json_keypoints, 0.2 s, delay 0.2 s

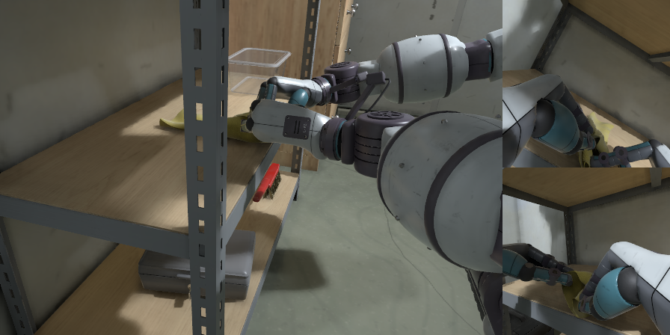R 518 -197 471, 21 76 -62, 84 18 51, 0, tips 22 51 154, 25 65 155, 9 55 79. L 522 -140 511, 55 -76 -36, -84 -50 -21, 0, tips 20 -45 155, 25 -64 155, 8 -56 79. Camera 359 517 757, 22 -86 -45, -96 -27 4
{"right": {"points": [492.8, -287.8, 545.3, 509.4, -198.5, 466.3, 526.3, -194.9, 476.4], "thumb": [21.9, 51.2, 153.7], "index": [25.3, 64.6, 155.1], "middle": [9.0, 55.4, 78.6]}, "left": {"points": [457.1, -49.1, 553.9, 514.1, -145.2, 509.0, 530.9, -135.1, 513.2], "thumb": [19.9, -44.6, 155.2], "index": [25.4, -64.5, 155.0], "middle": [8.5, -55.9, 78.9]}}

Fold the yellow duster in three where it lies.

{"right": {"points": [492.9, -286.5, 541.4, 509.3, -197.5, 461.9, 526.5, -193.8, 472.2], "thumb": [23.2, 67.4, 148.0], "index": [28.0, 48.2, 149.3], "middle": [9.0, 55.1, 78.8]}, "left": {"points": [456.7, -39.1, 559.3, 513.1, -135.8, 514.7, 529.9, -125.7, 518.6], "thumb": [21.8, -57.4, 152.0], "index": [26.2, -56.9, 153.0], "middle": [8.5, -55.0, 83.4]}}
